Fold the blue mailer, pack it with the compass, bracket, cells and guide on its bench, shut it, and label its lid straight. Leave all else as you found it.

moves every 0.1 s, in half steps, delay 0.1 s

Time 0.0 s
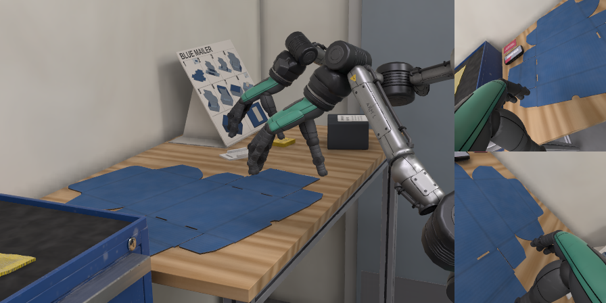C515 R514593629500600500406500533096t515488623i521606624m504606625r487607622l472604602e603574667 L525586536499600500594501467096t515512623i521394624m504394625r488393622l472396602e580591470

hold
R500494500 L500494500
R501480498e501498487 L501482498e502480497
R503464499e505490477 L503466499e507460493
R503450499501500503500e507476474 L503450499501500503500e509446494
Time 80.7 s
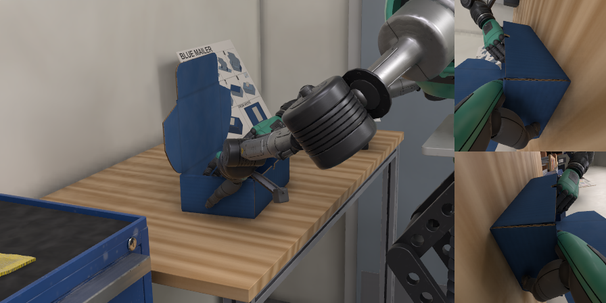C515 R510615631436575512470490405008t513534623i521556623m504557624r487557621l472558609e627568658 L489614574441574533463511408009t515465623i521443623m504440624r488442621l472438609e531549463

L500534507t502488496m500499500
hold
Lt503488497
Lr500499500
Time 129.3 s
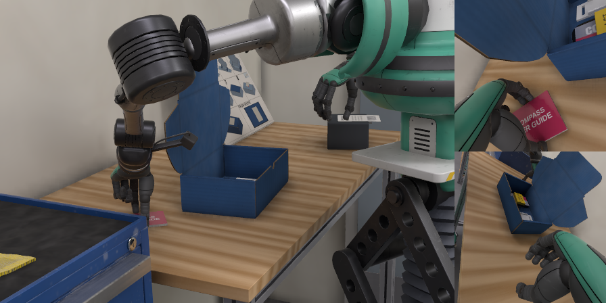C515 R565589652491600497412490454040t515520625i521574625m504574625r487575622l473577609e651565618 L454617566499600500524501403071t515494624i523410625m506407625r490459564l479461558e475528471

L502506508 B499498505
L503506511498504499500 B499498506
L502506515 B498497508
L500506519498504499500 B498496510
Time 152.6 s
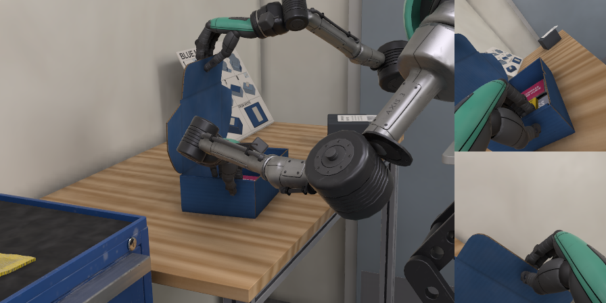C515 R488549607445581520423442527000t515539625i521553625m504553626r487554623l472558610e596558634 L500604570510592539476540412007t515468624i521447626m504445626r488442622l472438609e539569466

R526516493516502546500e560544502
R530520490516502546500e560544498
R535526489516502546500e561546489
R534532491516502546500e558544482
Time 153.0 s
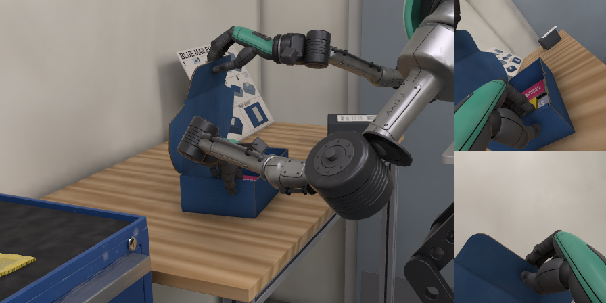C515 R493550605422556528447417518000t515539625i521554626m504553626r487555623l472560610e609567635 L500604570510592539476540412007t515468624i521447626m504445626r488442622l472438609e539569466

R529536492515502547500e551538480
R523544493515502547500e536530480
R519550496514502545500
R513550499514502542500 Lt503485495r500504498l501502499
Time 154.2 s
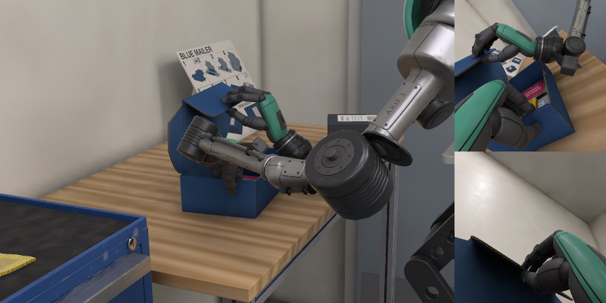C515 R498571603407484534515401494000t516539624i521554625m504555626r487553622l473555609e611577623 L500604570510592539476540412007t515467624i521447626m504445626r487442622l473439609e539569466

R496510502498500499500t501515494m500493496r501496498
hold
hold
R502504501t500508498i500496499m500496499r500498499 L497498501t501492498i500505498m500502499r500502499l500501500
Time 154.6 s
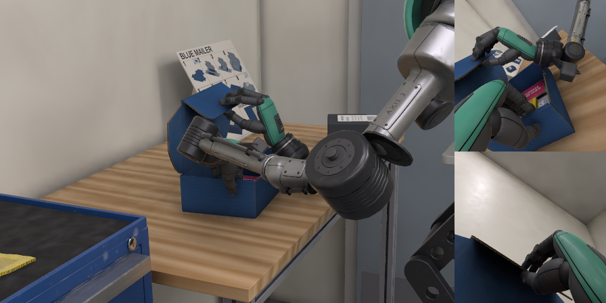C515 R497572603408483534516402494000t516539624i521554626m504555626r488553622l473555609e610577622 L500604570510592539476540412007t515468624i521447626m504445626r487442622l473439609e539569466

R504500500497500493500t500501500i500499500m500500501r499500500 L497496501t500499500i500501500m500501500r500500501l499500500
R506498499t500499500i500501500m500501500r500501500l500501500 Lt500501500i500499500m500499500r500499500l500499500
R506496499497500493500t500499500i500501500m500502500r500502500l500502500 L498494499t500501500i500498500m500498500r500498500l500498500
R508492498495500492500t500498499i500502499m500502499l500503500 L500490500t500501500i500498500m500498500r500498499l500497500
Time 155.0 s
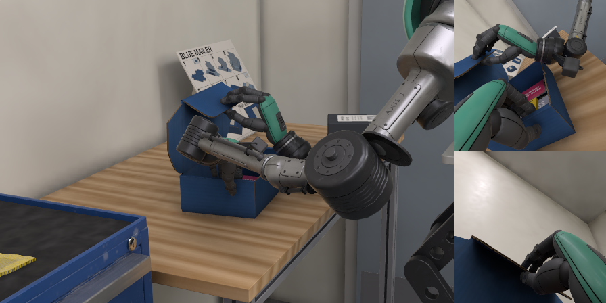C515 R498571603407485534514401495004t515538625i521556626m504557626r487555622l473555609e612577623 L500604570510592539477540412010t515470624i521446626m503444626r487441622l472438609e539569466

R511486497495500490500t500497500i500502500m500502500r500502500l500504500 L500484500t500502500i500497500m500497500r500497500l500497500
R515480495494500487500t500492500i500508499m501508499r500510499l499509500 L500470500500502500500t500508499i500488499m500490499r500492500l500492500
R518476495493500481500t500489500i499513499m501513499r501510499l500511500 L500454500501500498500t500508500i500488499m500489499r500492500
R521470492493500481500i499512499m500512499r501509499l500509500 L494446498500492496500t500504500l500496500
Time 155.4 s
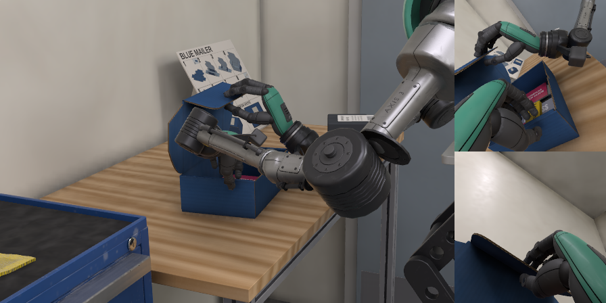C515 R501568602406495535505400498016t515533625i521563626m504564626r487563622l473563609e616577626 L500599569510591539476541412022t515474624i521438626m503437625r487435622l472431609e539568466

R525464490493500481500i500506500m500504500r501509499l500506500 L486446496500482488500t500499500m501497500
R531464489493500481500i500499500m499498500 L478448491499468478500e494478475
R534462491493498481500r500502500 L471450486499454468500
R531458503486496477500i500497500r500497500 L471452482498448466500
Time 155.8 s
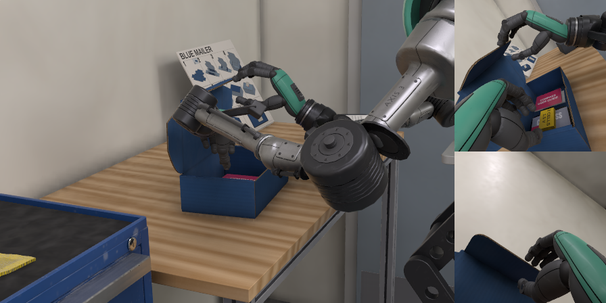C515 R508560600407512534488401504029t515526624i521570625m504569625r488573621l473571609e626577630 L496586568515590542503542409029t515475624i521432625m504431625r487431622l472429609e537562460

R527456522479492473500r500496501e536482532 L474452481499448464500
R518456547471486467500e534464552 L474450481500448467500
R510458567464482463500e531444567 L475454484498450466500
R507464575461480461500e531424574 L469454485498450466500
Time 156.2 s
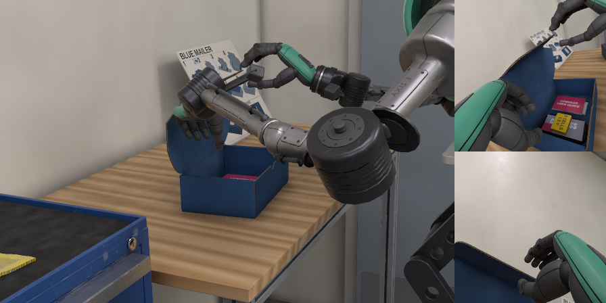C515 R511553607410536523468407518028t515526624i521568625m504569625r488570622l473571609e632573637 L491577564519586548542537417029t515475624i521432625m504431625r487431622l472429609e538558454

R508474574459478460500e533408575 L463452488500450467500
R508484574457480459500e533398571 L456452491500450467500
R508490574458480457500e532390562 L447452495498450466500
R502498572462480459500e525396547 L437456498499452468500
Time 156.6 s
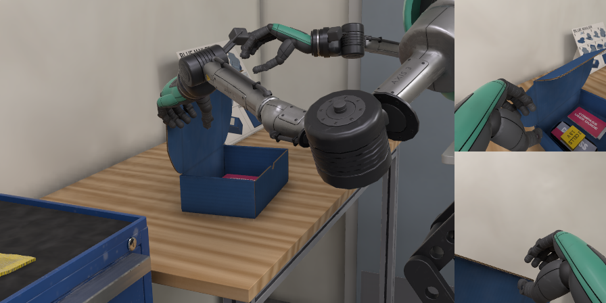C515 R513549622424564496439429535028t515526624i521568625m504569625r488569622l473571609e638555652 L483567562521581555576522439029t515475624i521432625m504431625r487431622l472429609e536552450

R497506572464482463500e514416530 L429460505499456471500
R491510570465486466500e502436520 L432464507499462476500
R483518572466486467500 L460480503498476485500
R477520573468486468500e462484504 L487492501
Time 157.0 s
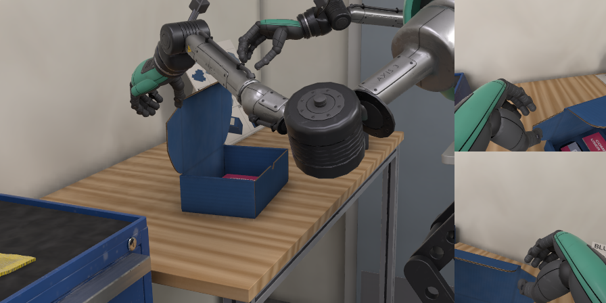C515 R512551636445578470419459541028t515526624i521568625m504569625r488569622l473571609e641537660 L469558562520577561593505464029t515475624i521432625m504431625r487431622l472429609e530551457

R470522571470484469500e439514495
R461528570470484469500e416526487
R455534571469484471500
R466526550480490480500
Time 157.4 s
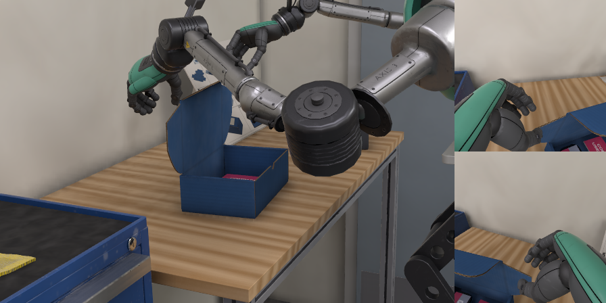C515 R506557651468578447408488537028t515526624i521568625m504569625r488569622l473571609e629537659 L468558562519577561594504466029t515475624i521432625m504431625r487431622l472429609e529550459

R484510521491496492500
hold
hold
hold
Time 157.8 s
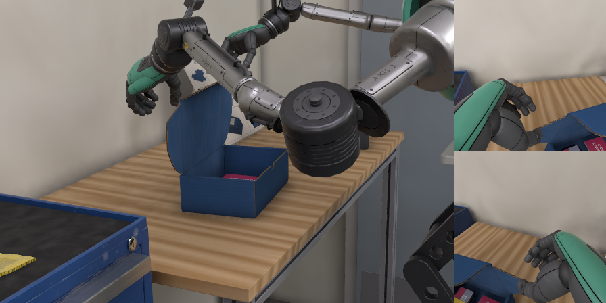C515 R502559655475576440406497534028t515526624i521568625m504569625r488569622l473571609e618538656 L468558563519577561594504466029t515475624i521432625m504431625r487431622l472429609e529550459

hold
hold
R499502502
R500502500
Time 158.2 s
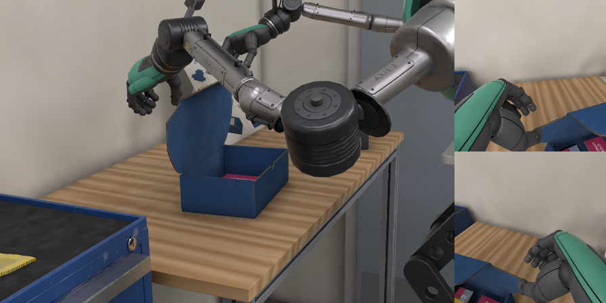C515 R502559655475576440406496535028t515526624i521568625m504569625r488569622l473571609e618538656 L468558563519577561594504466029t515475624i521432625m504431625r487431622l472429609e529550459

hold
hold
hold
R498514485 L507516511
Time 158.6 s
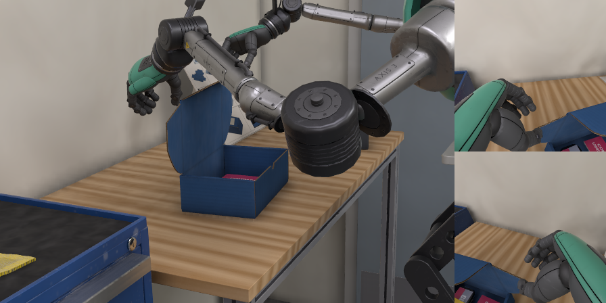C515 R502559655475576440406496535028t515526624i521568625m504569625r488569622l473571609e618538656 L468558562519577561594504466029t515475624i521432625m504431625r487431622l472429609e529550459

R496528472 L512532522
R492538467 L515538528
R489538469 L512536529
R487538468 L510536530
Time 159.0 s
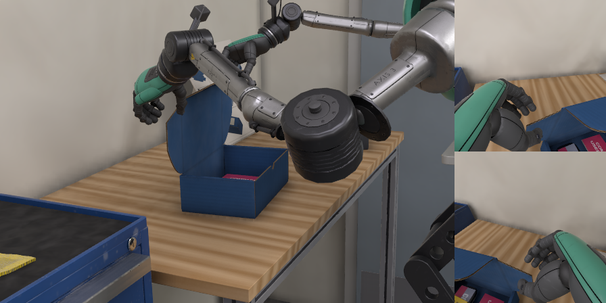C515 R501565649475576440406496535028t515526624i521568625m504569625r488569622l473571609e619541656 L471564567519577561594504466029t515475624i521432625m504431625r487431622l472429609e530553460

R488534474 L510536530
R493522484 L505522518
R497508493
hold
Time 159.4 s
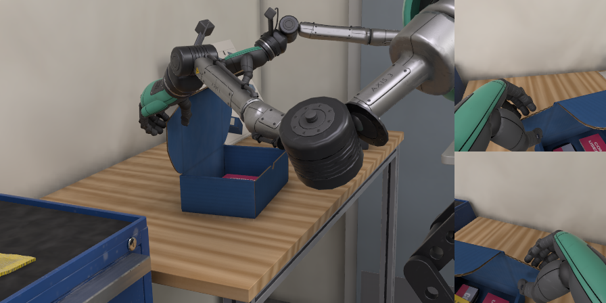C515 R499571645475576440406496535028t515526624i521568625m504569625r488569622l473571609e618544654 L472570572519577561594504466029t515475624i521432625m504431625r487431622l472429609e530556464

hold
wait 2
R502498501
R503496499
hold
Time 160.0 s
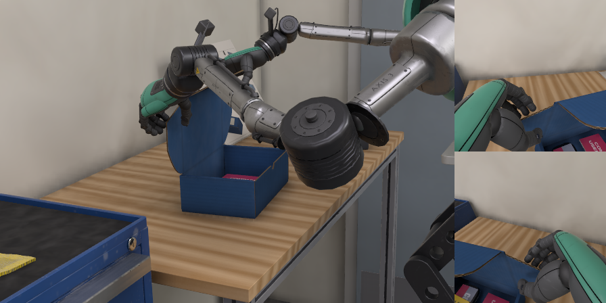C515 R499571645475576440406496535028t515526624i521568625m504569625r488569622l473571609e618544654 L472570572519577561594504466029t515475624i521432625m504431625r487431622l472429609e530556464

hold
hold
Rt500504500i500496500m500495500r499494500l500495500 Lt500496500i500505500m500505500r500506500l500505500
R500500500 L502500501
Rt500504500i500496500m500495500r500494500l500495500 Lt500496500i500505500m500505500r500506500l500505500
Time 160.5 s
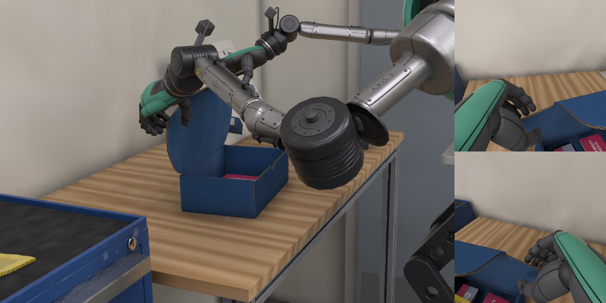C515 R500571645475576440406496535026t515526624i521567625m504567625r488568622l473570609e618544654 L472570572519577561594504466027t515474624i521433625m504432625r487432622l472430609e530556464

Rt500504500i500496500m500495500r500494500l500495500 Lt500497500i500505500m500505500r500506500l500505500
Rt500504500i500496500m500495500r500494500 Lt500497500i500505500m500505500r500506500l500505500
Rt500504500i500495500m500495500r500494500l500496500 Lt500497500i500505500m500505500r500506500l500505500
Rt499504500i500495500m500495500r500494499l500496500 Lt500496500i500505500m500505500r500506500l500505500
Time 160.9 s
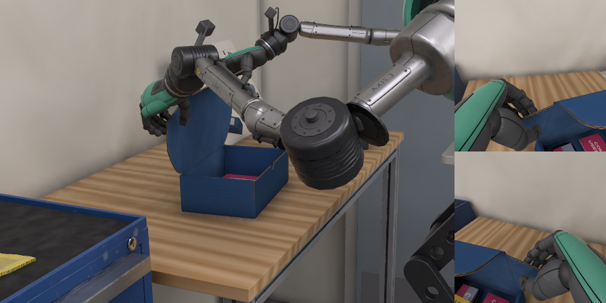C515 R500571645475576440406496535014t516532624i521562625m504560625r487560622l473563609e618544654 L472570572519577561594504466015t515470624i521440625m504440625r487441622l472438609e530557464

Rt499504500i500495500m500495500r500493499l500496500 Lt500496500i500505500m500505500r500506499l500505500
Rt500504500i500495500m500495500l500496500 Lt500496500i500505500m500505500l500505500
Rt500505500i500495500m500495500r501500500l500496500 Lt500496500i500505500m500505500l500505500
Rt500505500i500495500l500496500 Lt500496500
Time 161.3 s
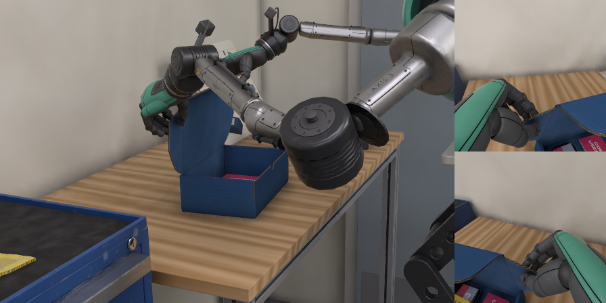C515 R499571645475576440406496535002t515537624i521555626m504554626r487553622l473557609e618544654 L472570572519577561594504466003t515465624i521447626m504447625r487448622l472445609e530557464

Rt500504499i500498499m500499499r500499500l500494500 Lt500499500m499500500r501500500l500503500
Rt501511496i500495498m501497498r500499499l500495500 Lt501493498i500504498m500501499r501501500l500505500
Rt502518493i499492496m501495497r500498499 Lt502485494i499508496m500504497r501502499l500504500
Rt502519492i499491496m501494497r500497499 Lt502481492i499510495m501505497
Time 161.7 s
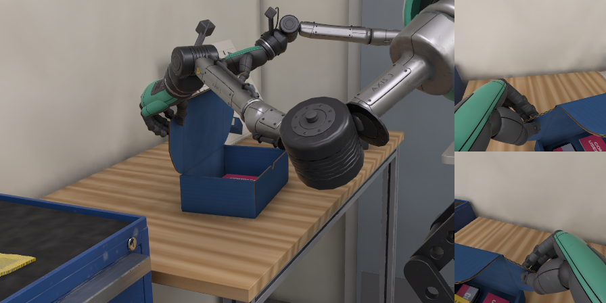C515 R500571645475576440406496535000t515539625i521553625m504553626r488553622l472552609e618544654 L472570572519577561594504466001t515464624i521448626m504448626r488448622l472449610e530557464

Rt502519492i499489495m500492496r500498499l500498500 Lr500502499
Li499511496m500505498
R500500500r501498499 Lt502483494
Ri500489496
